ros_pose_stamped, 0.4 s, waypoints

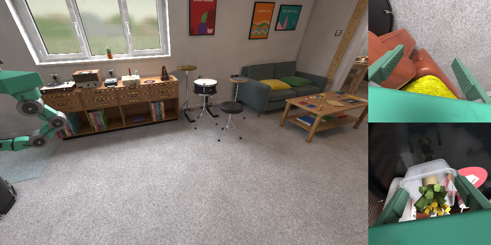R 320 -775 118, 21 28 -94, -80 60 0, 84. L 329 -16 149, 0 0 -100, 0 100 0, 104. Base. Camera 603 1394 899, -83 -23 -51, -26 97 -2
right_pose: {position: {x: 0.3197, y: -0.7746, z: 0.1180}, orientation: {x: -0.440, y: 0.880, z: 0.080, w: 0.161}}
right_gripper: {position: 0.0837}
left_pose: {position: {x: 0.3293, y: -0.0160, z: 0.1493}, orientation: {x: 0.000, y: 1.000, z: 0.000, w: 0.000}}
left_gripper: {position: 0.1040}
base: {forward: 0.0000, left: 0.0000, turn_left: 0.000}

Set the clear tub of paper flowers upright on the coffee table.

right_pose: {position: {x: 0.2320, y: -0.7513, z: 0.2244}, orientation: {x: -0.238, y: 0.955, z: 0.045, w: 0.174}}
right_gripper: {position: 0.0779}
left_pose: {position: {x: 0.3293, y: -0.0163, z: 0.1493}, orientation: {x: 0.000, y: 1.000, z: 0.000, w: 0.000}}
base: {forward: 0.0000, left: 0.0001, turn_left: 0.000}
